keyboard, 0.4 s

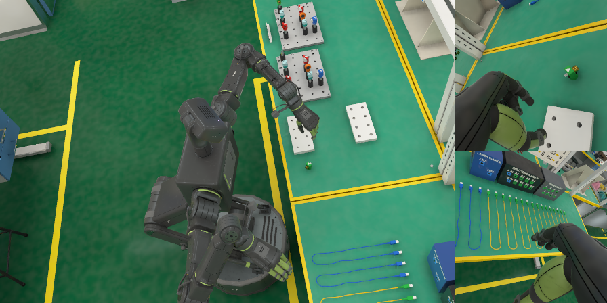R -128 1419 494, 0 100 0, 88 0 -48, 96, tips 15 -12 123, 21 106 124, 4 106 125, -13 107 122, -28 104 102. L 31 1657 1125, 0 100 1, -71 0 70, 25, tips 15 -19 124, 15 -75 125, 6 -44 74, -10 -40 66, -21 -39 60. Camera 1750, -16 83 54, 98 19 0

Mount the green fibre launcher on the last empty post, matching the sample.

R> d1 s1 L> a6 f17 s83 e1
